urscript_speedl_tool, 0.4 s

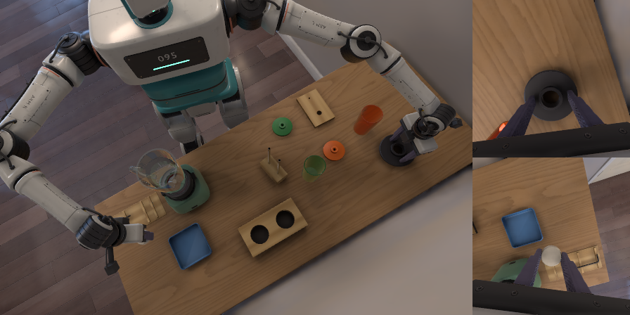R -402 899 39, 0 100 0, -100 0 -7, 44. L 479 1035 349, 0 100 0, 24 0 -97, 74. Base. Camera 1067, -11 95 31, 99 11 0

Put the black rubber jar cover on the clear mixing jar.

speedl(in_tool([0.000, 0.000, 0.000, 0.00, 0.00, 0.00]), a=5) # right
rq_move(186) # right
speedl(in_tool([0.000, 0.000, 0.000, 0.03, 0.02, 0.00]), a=5) # left
rq_move(179) # left
set_base([0.000, 0.000, 0.000])
